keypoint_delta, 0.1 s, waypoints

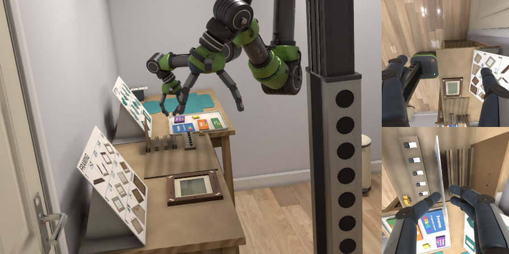R -151 544 2136, -16 99 -1, -98 -16 -7, 15, tips 0 -17 146, 12 16 147, -12 16 146. L 18 295 1176, -2 100 -2, -100 -2 8, 126, tips 0 75 145, 12 -74 147, -12 -74 147. Base. Camera 1502, -3 28 96, 99 11 0

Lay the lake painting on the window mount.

R496505498504499501513503501t500501500i500501499m500499500 L500500500500500501500500498 B500500500
